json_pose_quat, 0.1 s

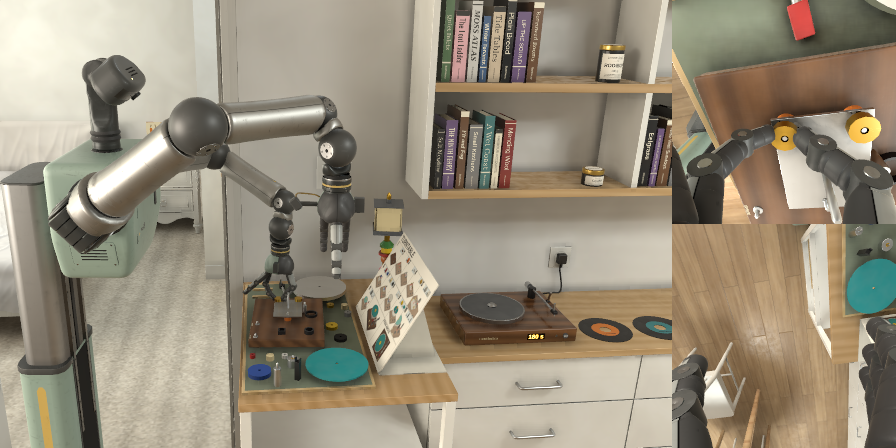R 571 -198 453, 0 0 -100, 0 100 0, 126, tips 0 -75 145, 23 74 147, 0 74 147, -23 74 147. L 417 425 74, -5 1 -100, 97 -22 -5, 13, tips 0 17 144, 23 -99 133, 0 -14 146, -23 -102 130. Base. Camera 519 -1476 954, 4 95 -32, 100 -3 2
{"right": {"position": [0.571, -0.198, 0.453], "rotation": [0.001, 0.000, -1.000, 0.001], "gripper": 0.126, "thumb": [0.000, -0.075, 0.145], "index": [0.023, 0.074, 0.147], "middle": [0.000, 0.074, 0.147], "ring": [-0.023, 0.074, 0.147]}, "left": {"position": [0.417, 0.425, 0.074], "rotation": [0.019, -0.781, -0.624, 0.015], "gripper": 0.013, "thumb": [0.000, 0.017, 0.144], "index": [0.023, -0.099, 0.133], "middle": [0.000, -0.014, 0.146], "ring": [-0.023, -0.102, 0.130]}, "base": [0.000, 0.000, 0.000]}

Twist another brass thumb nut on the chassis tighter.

{"left": {"position": [0.418, 0.424, 0.072], "rotation": [0.019, -0.782, -0.622, 0.017], "gripper": 0.000, "thumb": [0.000, -0.005, 0.134], "index": [0.023, -0.093, 0.137], "middle": [0.000, 0.019, 0.126], "ring": [-0.023, -0.096, 0.135]}}
